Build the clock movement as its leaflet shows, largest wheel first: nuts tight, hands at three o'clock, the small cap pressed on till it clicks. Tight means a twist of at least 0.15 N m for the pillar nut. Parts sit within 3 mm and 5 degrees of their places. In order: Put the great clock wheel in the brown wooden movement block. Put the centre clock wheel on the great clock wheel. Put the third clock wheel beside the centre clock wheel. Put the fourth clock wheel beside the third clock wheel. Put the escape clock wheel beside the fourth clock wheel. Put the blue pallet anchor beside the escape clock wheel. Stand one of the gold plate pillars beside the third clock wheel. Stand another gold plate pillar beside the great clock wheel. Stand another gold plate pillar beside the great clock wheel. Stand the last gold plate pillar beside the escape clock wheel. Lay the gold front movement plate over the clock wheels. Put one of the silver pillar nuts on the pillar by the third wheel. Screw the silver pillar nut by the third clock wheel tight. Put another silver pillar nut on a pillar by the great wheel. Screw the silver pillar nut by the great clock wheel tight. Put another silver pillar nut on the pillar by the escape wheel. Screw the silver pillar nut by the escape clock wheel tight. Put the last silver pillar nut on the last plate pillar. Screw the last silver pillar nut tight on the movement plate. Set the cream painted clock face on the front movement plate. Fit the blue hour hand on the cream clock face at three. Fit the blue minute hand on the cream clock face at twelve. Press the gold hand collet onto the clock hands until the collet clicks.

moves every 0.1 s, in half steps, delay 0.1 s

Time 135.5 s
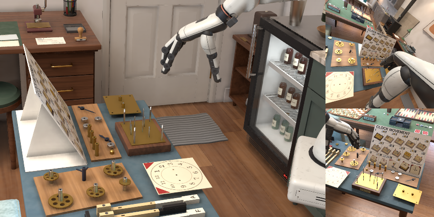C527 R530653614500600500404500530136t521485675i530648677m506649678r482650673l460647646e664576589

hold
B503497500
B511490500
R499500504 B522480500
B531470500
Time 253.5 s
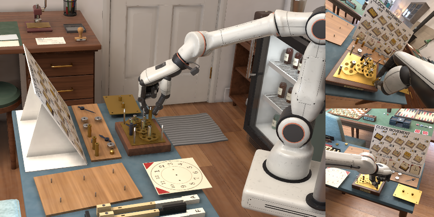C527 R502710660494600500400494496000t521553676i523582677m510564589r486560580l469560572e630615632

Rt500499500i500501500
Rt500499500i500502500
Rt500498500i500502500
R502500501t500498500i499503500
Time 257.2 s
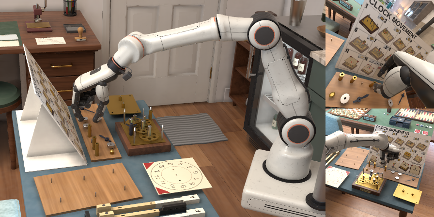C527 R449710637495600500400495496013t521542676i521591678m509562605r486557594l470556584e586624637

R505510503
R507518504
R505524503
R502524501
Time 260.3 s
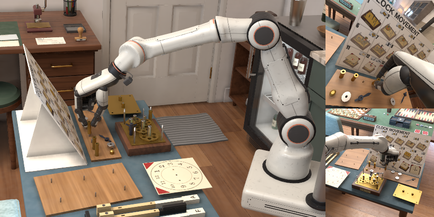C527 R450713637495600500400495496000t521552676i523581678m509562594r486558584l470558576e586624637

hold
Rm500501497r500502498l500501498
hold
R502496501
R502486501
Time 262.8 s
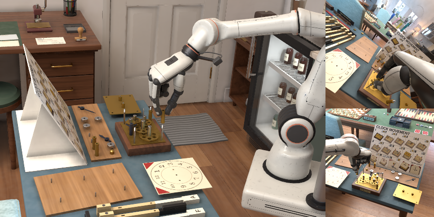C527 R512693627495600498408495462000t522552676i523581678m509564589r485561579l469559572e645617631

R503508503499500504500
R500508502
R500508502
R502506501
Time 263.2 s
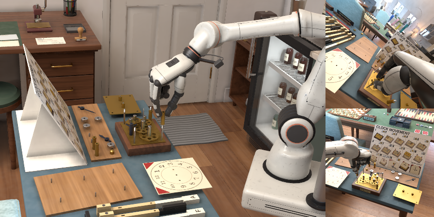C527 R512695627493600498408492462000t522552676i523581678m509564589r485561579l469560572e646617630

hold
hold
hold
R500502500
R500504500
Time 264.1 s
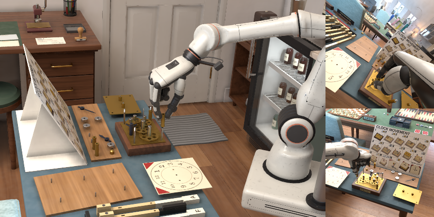C527 R512697627493600498408493462000t522552676i523581678m509564589r485561579l469560572e646617630

R500522502
R500532502
R500536502
R500536500
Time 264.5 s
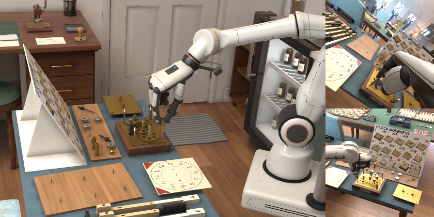C527 R512702627493600498408493462000t522552676i523581678m509564589r485561579l469560572e645617631

R500536500
R500530502
R500524502
R500512500
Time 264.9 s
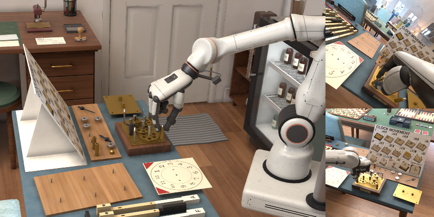C527 R512709628493600498408493462000t522551676i523580678m509564589r485561579l469560572e642616631

hold
hold
hold
R500500502t500506499i500496499
Rt500501500i500500501
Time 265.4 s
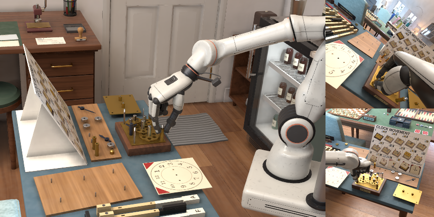C527 R512710627493600498408493462000t522551676i523580678m509564589r485561579l469560572e642616631

Rt500499500i500501500
Rt500498500i500501500
Rt500498500i500502499
Rt500497500i500503500
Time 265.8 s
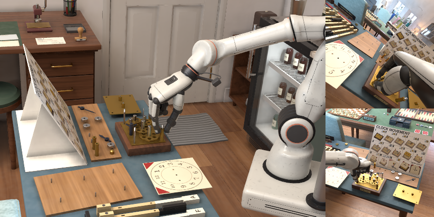C527 R512710628493600498408493462002t522549677i523582679m509564589r485561579l469560572e642616631

Rt500495500i499506500m500499506r500500504l501498505
Rt500497500r500498505l500498505
Rm499499511r500497510l501497508
Rt499500500l500499505
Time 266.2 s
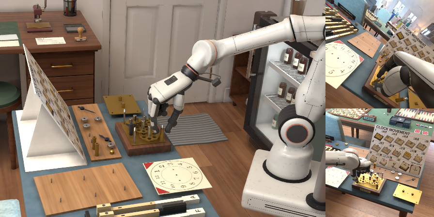C527 R512710628493600498408493462009t522545677i523587678m510562593r485560583l469558575e642616631

Rm499501506r500500505l500500504
Rm500500503r500500503l501500502
Rm500500503r500500503l501500502
Rm500500503l501500502
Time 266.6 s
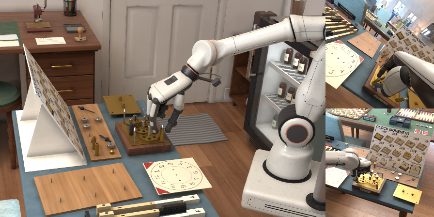C527 R512710628493600498408493462010t521545677i522588679m509563601r486558590l469557581e642616631

Rm500500503r500499502l501500502
R502494500t500497500i499503500
R502484500l501499501
R500468502r500500501l500499501
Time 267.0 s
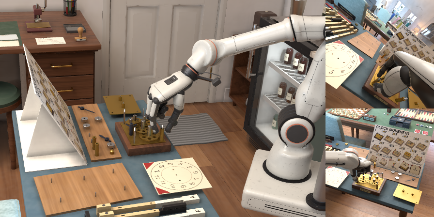C527 R512710627493600498408493462011t521543677i522589678m509562605r486557593l470556584e642616631

R500452502
R491446496500502500500
R473448490500504500500
R448454480500506498500
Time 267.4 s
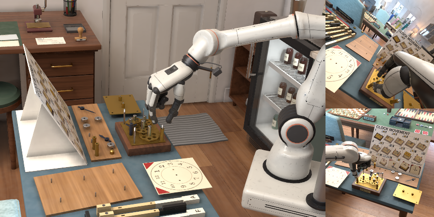C527 R511700627493600498407492463014t521542677i522591678m509562605r486557594l469555584e645617631

R423466472500510498500
R407480466500512498500
R402490463500512500500
R404500462500512502500
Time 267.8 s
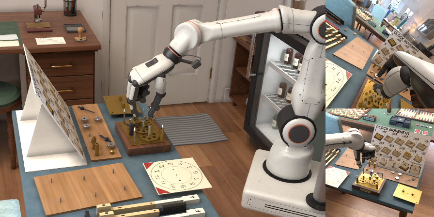C527 R493693621495600498405495470014t521542677i522591678m509562605r486557594l469555584e631615633

R402510461500514502500
R406522464500514502500
R409532465499514504500
R420544470499512504500
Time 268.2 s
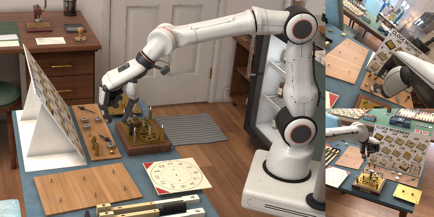C527 R472697612496600499402496480014t521542677i522591678m509562605r486557594l469555584e611616633

R438556476499510504500
R461554485499508504500
R484540494
R498522500
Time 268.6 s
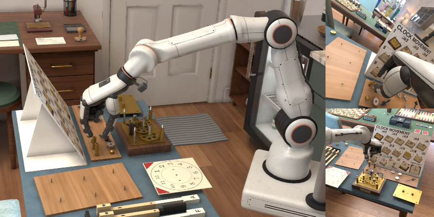C527 R461707608496600499401496486014t521542677i522591678m509562606r486557594l469555585e595620630

hold
hold
hold
hold
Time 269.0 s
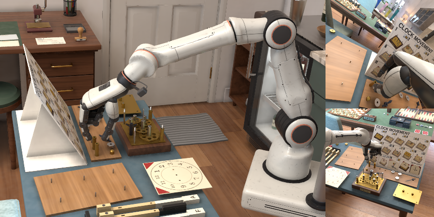C527 R460710607495600499401495487014t521542677i522591678m509562606r486557594l469555585e595620630

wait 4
R503506503
R503514503
R502522501
R500524502
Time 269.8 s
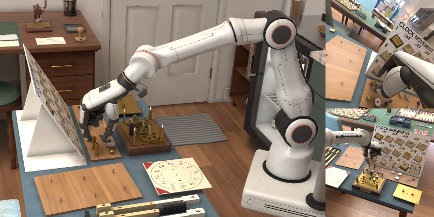C527 R460712608495600499401495487014t521542677i522591678m509562606r486557594l469555585e594620630

R502522501
R502514501
hold
R502502501
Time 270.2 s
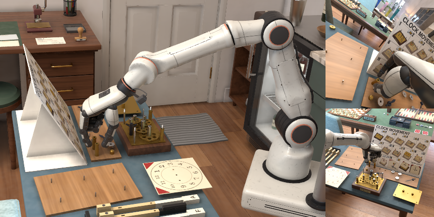C527 R460716608495600499401495487014t521542677i522591678m509562606r486557594l469555585e593621630

hold
R502498501
Rt500504500i500496500
Rt500506500i500494500
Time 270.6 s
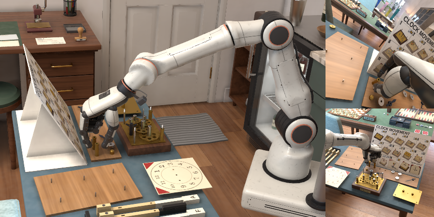C527 R460717608495600499401495487014t521542677i522591678m509562606r486557594l469555585e593621630

Rt500506500i500493500
Rt500505500i501493500
Rt500505500i501493500
Rt500505500i501493500
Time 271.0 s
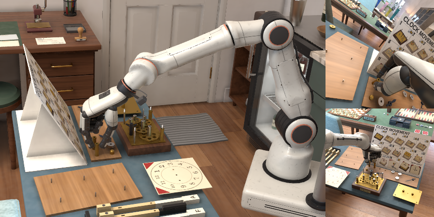C527 R460717608495600499401495487004t521548677i522583679m509562605r486557594l469555585e593621630

Rt500501499i500497499
R502494501t501505498i501493497m500500499r500500498l501500499
R502490501t501510497i502490496m500499495r500500496l501501496
R502484501t502513496i502489496r500500496
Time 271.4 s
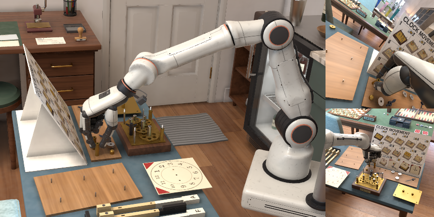C527 R460716608495600499401495487001t521549677i523579678m509562605r486557593l470555584e593621630

R502480501m500500495r500500496l501501496
R502476501m500500495r500500496l501501496
R502474501r500500496
R502480501m500500496r500501496l500501497
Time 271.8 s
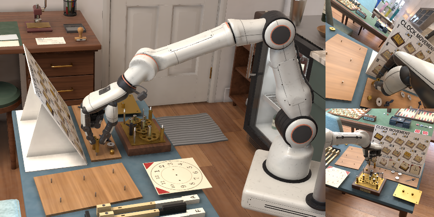C527 R460713608495600499401494487000t521550676i523579678m509562598r486557588l470557578e594620630

Rm500500496r500501496l500501497
hold
Rt502511497m500500496r500501496l500501497
Rm500501496l500501497
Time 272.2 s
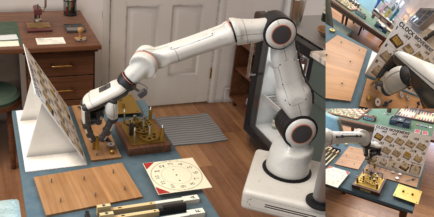C527 R460711608495600499401495487000t521550676i523579678m509562594r486557584l470558575e595620630

R502488501
R504476501m500501497r499502498
R514456505
R526440512
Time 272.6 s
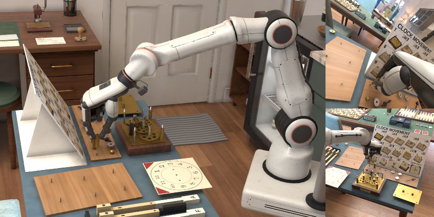C527 R460708608495600499401495487000t521550676i523579678m509563590r486559580l469559572e595620630

R547432521m500501500r500502499
R565438527
R578454532
R583470535
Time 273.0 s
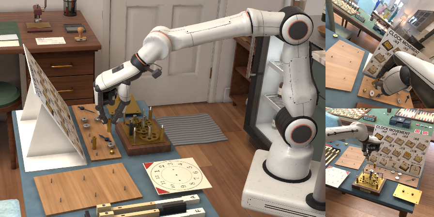C527 R471695612493600499401493487000t521550676i523579678m509564589r486561579l469559572e607616632

R581484533
R571494530
R550502520
R530506513
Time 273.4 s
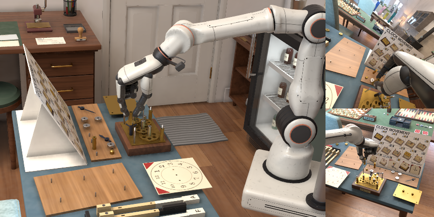C527 R487692619493600499401493487000t521550676i523579678m509564589r486561579l469559572e624614634

R514506505
hold
hold
R500500502
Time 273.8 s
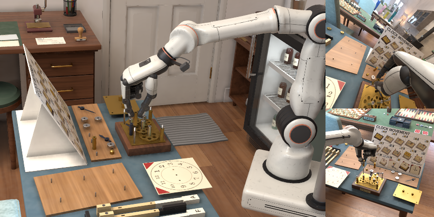C527 R489693620494600499401494487000t521550676i523579678m509564589r486561579l469559572e628614634

hold
R502500501
R504502499
R503504497t503512497
